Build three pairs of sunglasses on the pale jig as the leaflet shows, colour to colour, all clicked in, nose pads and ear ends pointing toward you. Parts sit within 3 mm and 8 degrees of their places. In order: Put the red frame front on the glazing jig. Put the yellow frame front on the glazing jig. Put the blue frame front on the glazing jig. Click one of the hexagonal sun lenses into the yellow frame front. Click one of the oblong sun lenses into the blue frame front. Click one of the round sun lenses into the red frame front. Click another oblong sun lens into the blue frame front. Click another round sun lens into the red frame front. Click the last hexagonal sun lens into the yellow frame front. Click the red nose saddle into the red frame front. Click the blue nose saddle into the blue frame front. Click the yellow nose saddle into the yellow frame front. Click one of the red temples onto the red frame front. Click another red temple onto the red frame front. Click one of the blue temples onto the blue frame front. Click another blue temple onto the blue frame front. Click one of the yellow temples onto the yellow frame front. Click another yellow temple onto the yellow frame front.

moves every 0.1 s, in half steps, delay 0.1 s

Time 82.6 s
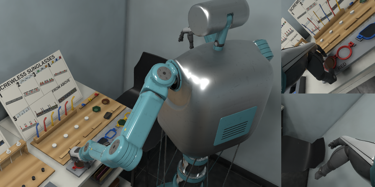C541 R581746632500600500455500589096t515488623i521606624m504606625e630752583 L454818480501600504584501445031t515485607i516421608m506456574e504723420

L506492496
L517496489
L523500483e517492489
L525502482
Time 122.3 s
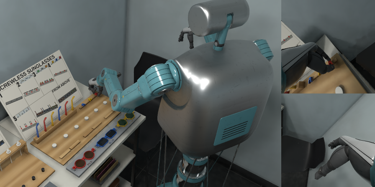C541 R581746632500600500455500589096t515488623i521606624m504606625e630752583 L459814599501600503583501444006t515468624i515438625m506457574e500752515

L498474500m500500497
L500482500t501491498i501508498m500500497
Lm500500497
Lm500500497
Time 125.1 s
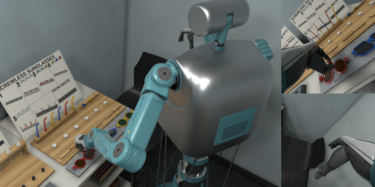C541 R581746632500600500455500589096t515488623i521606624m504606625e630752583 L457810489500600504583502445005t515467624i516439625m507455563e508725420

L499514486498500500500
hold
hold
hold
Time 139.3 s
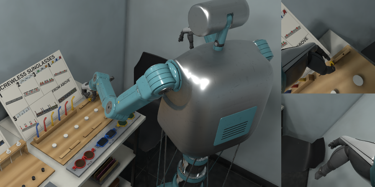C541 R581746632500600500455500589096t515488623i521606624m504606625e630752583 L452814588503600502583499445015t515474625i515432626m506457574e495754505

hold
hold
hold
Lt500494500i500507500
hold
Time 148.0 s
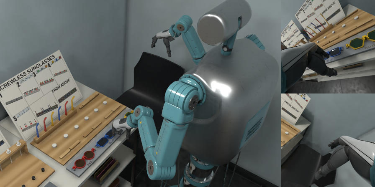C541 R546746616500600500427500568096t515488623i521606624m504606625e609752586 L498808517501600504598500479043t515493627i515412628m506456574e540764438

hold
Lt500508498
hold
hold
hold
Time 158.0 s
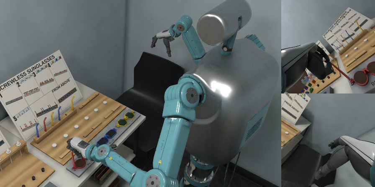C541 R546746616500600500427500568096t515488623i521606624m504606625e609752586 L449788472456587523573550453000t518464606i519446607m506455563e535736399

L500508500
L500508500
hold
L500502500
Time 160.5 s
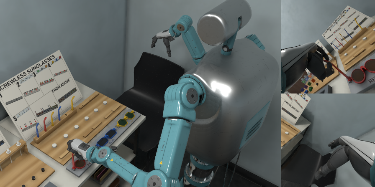C541 R546746616500600500427500568096t515488623i521606624m504606625e609752586 L449791472455587522573550454003t518467605i519442607m506455563e537739401

Lt500502500i499496500m500500506
Lm500500506
L504492498m500500506
L510482495
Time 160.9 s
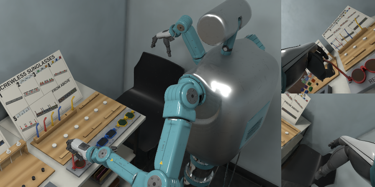C541 R546746616500600500427500568096t515488623i521606624m504606625e609752586 L449791472455587522573550454009t518471606i518436608m506456571e537739401

L515460491e502466474
L519440489e500448464
L497448516502500500500e471464484
L461472553502502498500
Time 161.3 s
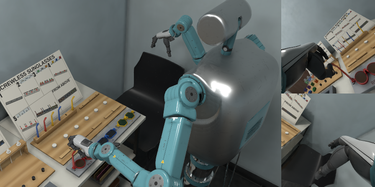C541 R546746616500600500427500568096t515488623i521606624m504606625e609752586 L452783470455587522573550454010t518471606i518436608m506456574e537732396

L434492574502502498500
L429498579502500498500
L431498580
L433498580502500500500
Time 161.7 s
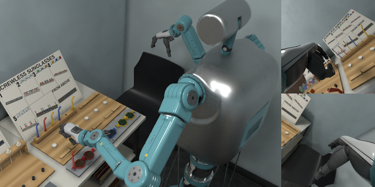C541 R545746616500600500427500569096t515488623i521606624m504606625e609752586 L439780486457587524574550454010t518471606i518436608m506456574e520732403

L431500580502502498500
L431500580504502498500
L431500580
L433500582502502498500
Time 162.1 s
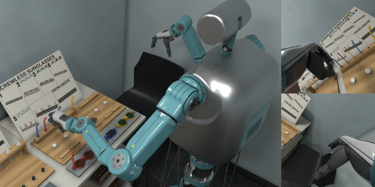C541 R546746616500600500427500569096t515488623i521606624m504606625e609752586 L426779500457587525574550454010t518471606i518436608m506456574e506737418

L439506576502502498500
L448516565
L465526544502502500500
L481530523
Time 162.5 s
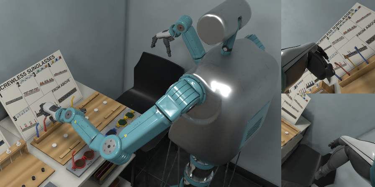C541 R546746616500600500427500569096t515488623i521606624m504606625e609752586 L412782517459587527574549455010t518471606i518436608m506456574e497739437

L495524508
hold
hold
L494518506500498500500
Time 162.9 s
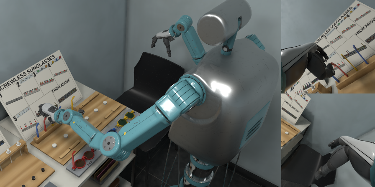C541 R546746616500600500427500568096t515488623i521606624m504606625e609752586 L410785518459587527574549454010t518471606i518436608m506456574e496741442

L487532511500496500500
L487534513
L491524509
L494512504
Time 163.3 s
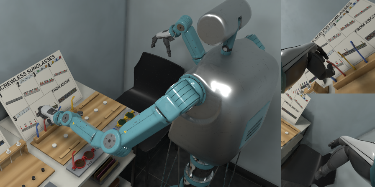C541 R546746616500600500427500568096t515488623i521606624m504606625e609752586 L408791520458587527575549456010t518471606i518436608m506456574e497743448

L498504500
hold
hold
Lt500495500i500505500
hold
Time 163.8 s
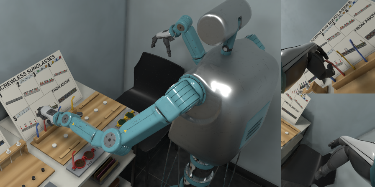C541 R546746616500600500427500568096t515488623i521606624m504606625e609752586 L407792521458587527575550456010t518471606i518436608m506456574e497744449

Li500505500
Lt500498500i501505500
Li501505500
Lt500498500i501505500
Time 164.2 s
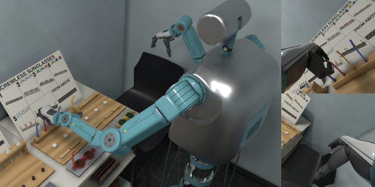C541 R546746616500600500427500568096t515488623i521606624m504606625e609752586 L407792521458587527575550456001t518466606i519442608m506456574e497744449

Lt500497500i500505500
Lt500501500i500501500
Lt500499498i500502498m500500499
Lt501497497i501503497m500500497
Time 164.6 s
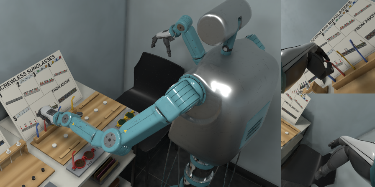C541 R546746616500600500427500568096t515488623i521606624m504606625e609752586 L407792521458587527575550456000t517465607i519445609m506456574e497744449

L500494500
L502482500t501496499i501504499m500500497
L502470500t500496499m500500497
L502464500m500500497e489482479
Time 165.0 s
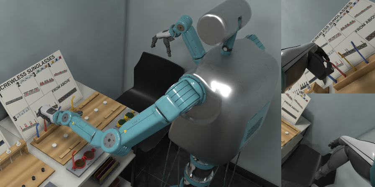C541 R546746616500600500427500568096t515488623i521606624m504606625e609752586 L407789520458587527575550456000t518465606i519446608m507456570e496743448

L500466500i500504498m500500497e489480481
L500470498e491484485
L500478500m500500497e493490490
hold
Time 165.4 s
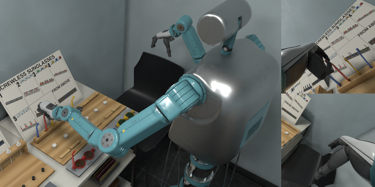C541 R546746616500600500427500568096t515488623i521606624m504606625e609752586 L408783520458587527575550456000t518465606i519446608m507456567e494740445

Lm500500497
hold
hold
L521500491m500499499
L545502483
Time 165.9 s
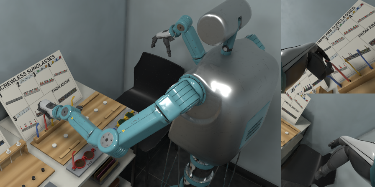C541 R546746616500600500427500568096t515488623i521606624m504606625e609752586 L408782521458587527575549456000t518465606i519446608m507456564e494739444

L572504473
L590504466502500502500
L600504464
L600504464
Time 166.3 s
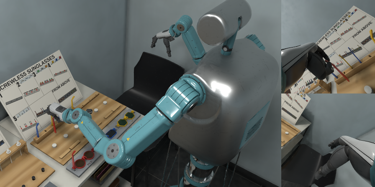C541 R546746616500600500427500568096t515488623i521606624m504606625e609752586 L422782515458587527574550456000t518465606i519446608m507455563e502743433

L602504464e560508436
L602504464500498500500e562504440
L602506464e569504446
L600506464e575504451
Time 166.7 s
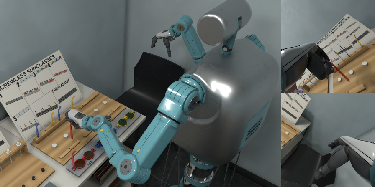C541 R546746616500600500427500568096t515488623i521606624m504606625e609752586 L443783508457586527574551456000t518465606i519446608m507455563e515745419

L594508466500500502500e575502457
L582510471
L555516481
L527520490
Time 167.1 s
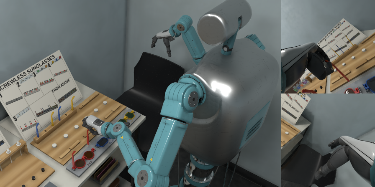C541 R546746616500600500427500568096t515488623i521606624m504606625e609752586 L463784501456586527574552457000t518465606i519446608m507455563e531746410

L510516497
hold
hold
hold
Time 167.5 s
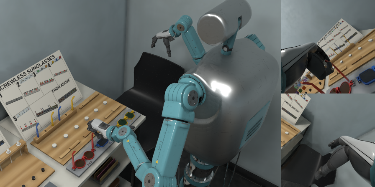C541 R546746616500600500427500568096t515488623i521606624m504606625e609752586 L467787499456586527574551457000t518465606i519446608m507455563e535747409

L502502500
L502504500502500498500
L502506500
L500508498
L500510500
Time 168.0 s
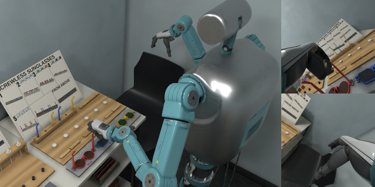C541 R546746616500600500427500568096t515488623i521606624m504606625e609752586 L467788499457586528574551457000t518465606i519446608m507455563e536747410

L500508500
hold
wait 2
L500502500
hold
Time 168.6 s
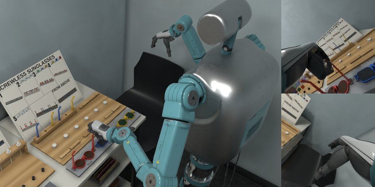C541 R546746616500600500427500568096t515488623i521606624m504606625e609752586 L467789499457586528574551457000t518465606i519446608m507455563e536748410

L500504500
L500506500
L500506500
L500508500
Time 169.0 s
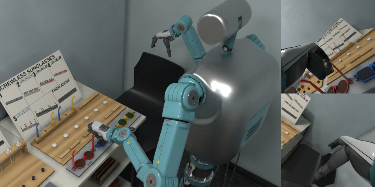C541 R546746616500600500427500568096t515488623i521606624m504606625e609752586 L467790499457586528574551457000t518465606i519446608m507455563e537748410

hold
hold
hold
hold
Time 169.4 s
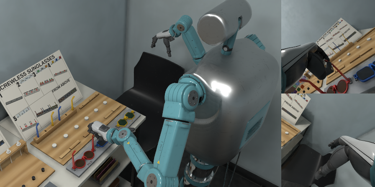C541 R546746616500600500427500568096t515488623i521606624m504606625e609752586 L467790499457586528574551457000t518464606i519446608m507455563e537748411

Lt500499500i500502499
L500502498t500499500i500501500
Lt500501500i500499500
Lt500502500i500498500
Lt500503500i500498500
Lt500504501i500497500
Lt500506501i499491500m500501504
Lt500504500m500502507
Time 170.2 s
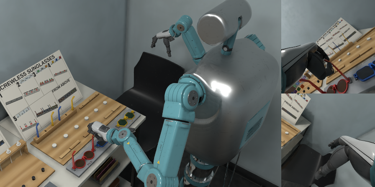C541 R546746616500600500427500568096t515488623i521606624m504606625e609752586 L467791499457586528574551457003t518467606i519443608m507455563e537748410

Lt500501500i499495500m500502507
Lm500500506
L502494500m500499504
L508484496
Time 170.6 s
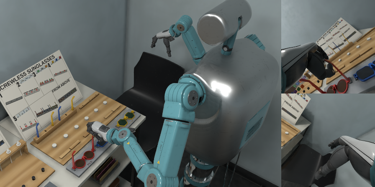C541 R546746616500600500427500568096t515488623i521606624m504606625e609752586 L467791499457586528574551457009t517470606i518435608m507457571e537748410

L517468489m500500502
L529450480
L525440484498502500500e490462465
L512440499e470468476
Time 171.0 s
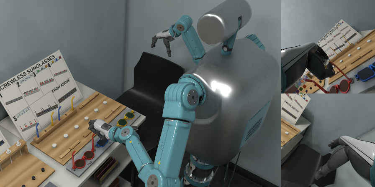C541 R546746616500600500427500568096t515488623i521606624m504606625e609752586 L471784497457586528574551457009t518470606i518435608m507457574e538745406

L483456523e450490505
L449480549e432514538
L428496565t500501500
L422500569500502500500
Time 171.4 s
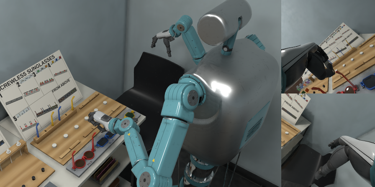C541 R546746616500600500427500569096t515488623i521606624m504606625e609752586 L468775501457586528574551456009t518470606i518435608m507457574e528742407

L422502569500502498500
L422502569500502498500
L422502569
L422502569500502500500
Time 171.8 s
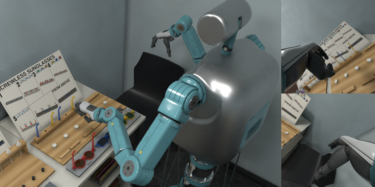C541 R546746616500600500427500569096t515488623i521606624m504606625e609752586 L451776516458587527574550455010t518471606i518435608m507457574e515747422

L422504569e449502581
L424508569500502500500
L430520562
L439536550500502500500
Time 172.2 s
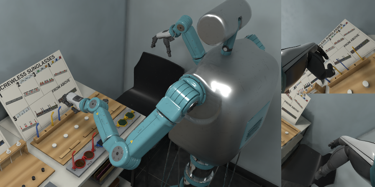C541 R546746616500600500427500569096t515488623i521606624m504606625e609752586 L434777530459587527574549454010t518471606i518435608m507457574e504748440

L456542535
L471538522
L485526511
hold
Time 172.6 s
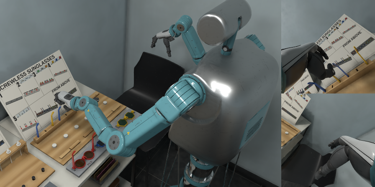C541 R546746616500600500427500568096t515488623i521606624m504606625e609752586 L424784538459587527574549454010t518471606i518435608m507457574e501749452

hold
hold
hold
L492518504
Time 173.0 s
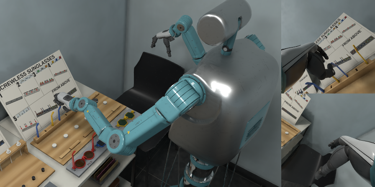C541 R546746616500600500427500568096t515488623i521606624m504606625e609752586 L423785538459587528573549454010t518471606i518435608m507457574e501749454

L485532509500498500500
L485532511
L491524509
L494512504
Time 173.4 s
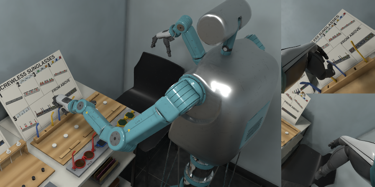C541 R546746616500600500427500568096t515488623i521606624m504606625e609752586 L421791540459587527574549454010t518471606i518435608m507457574e502750458

hold
L500500500
hold
Lt500497500i500503500
Lt500495500i501505500
Li501505500
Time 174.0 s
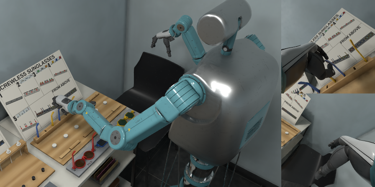C541 R546746616500600500427500568096t515488623i521606624m504606625e609752586 L420792541459587527574549454009t518470606i518436608m507457574e502750460

Li501505500
Lt500498500i500505500
Li500505500
Lt500498500i500505499
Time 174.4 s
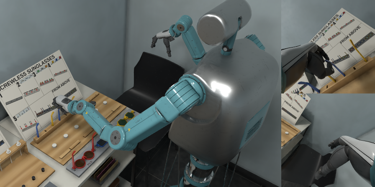C541 R546746616500600500427500568096t515488623i521606624m504606625e609752586 L420792541459587527574549454001t518466606i519443608m507457574e502750460

Lt500497500
Lt500500499i500502499
Lt501498498i501503498m500500497
L500498498
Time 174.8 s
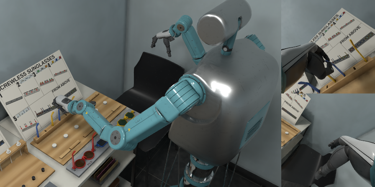C541 R546746616500600500427500568096t515488623i521606624m504606625e609752586 L420792541459587527574549454000t517465607i519445608m507457574e502750460

L500488498t501496498i501505498m500500497
L502476500m500500497
L502468500m500500497
L500464500t500496498m500500497
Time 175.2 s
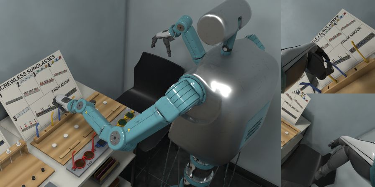C541 R546746616500600500427500568096t515488623i521606624m504606625e609752586 L420789540459587527574550454000t518465606i519446608m507457570e502749459

L500466500500500498500m500500497
L502474500
L500484500m500500497
hold
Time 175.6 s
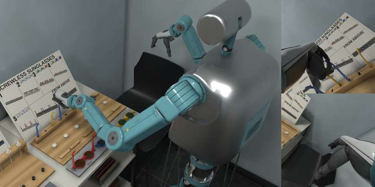C541 R546746616500600500427500568096t515488623i521606624m504606625e609752586 L421783540459587527574549454000t518465606i519447608m507457567e500748456

hold
Lm500499498
L504500498
L519500487e507504478
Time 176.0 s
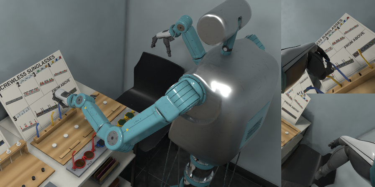C541 R546746616500600500427500568096t515488623i521606624m504606625e609752586 L421782540459587527574549454000t518465606i519447608m507456564e499747456

L536502474502498502500e517512459
L560504458
L577504447500498502500
L587506443500498502500
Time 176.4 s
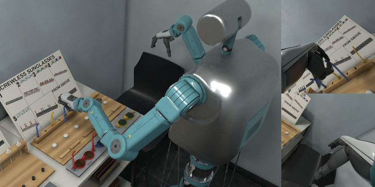C541 R546746616500600500427500568096t515488623i521606624m504606625e609752586 L430782534458587528574550455000t518465606i519447608m507456563e503750448

L588506440
L588506440500498502500
L586504439500498502500e562502428
L586506441502498502500e566498432
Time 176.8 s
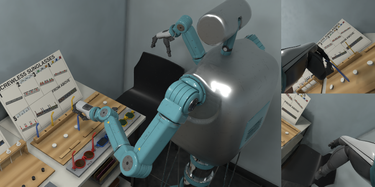C541 R546746616500600500427500568096t515488623i521606624m504606625e609752586 L449783521457586528574551456000t518465606i519447608m507456563e515753432

L586506441502498502500e570494436
L581508445500496502500e571494444
L569508454
L546516469
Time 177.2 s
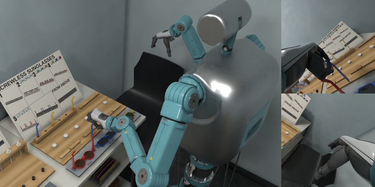C541 R546746616500600500427500568096t515488623i521606624m504606625e609752586 L467784509455585528574553458000t518465606i519447608m507456563e530752418

L525522482
L510516493
hold
hold
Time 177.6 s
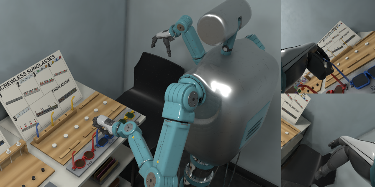C541 R546746616500600500427500568096t515488623i521606624m504606625e609752586 L472787506455585527574553458000t518465606i519447608m507456563e538752414

L500502502
L500504502
L500508502
L500508500
L500508500
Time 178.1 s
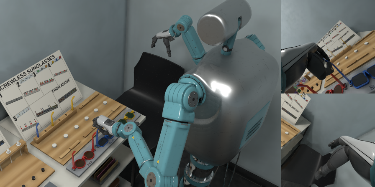C541 R546746616500600500427500568096t515488623i521606624m504606625e609752586 L472788506455585527574553458000t518465606i519447608m507456563e538752415

L500506500
L500504500
hold
hold
L500502500
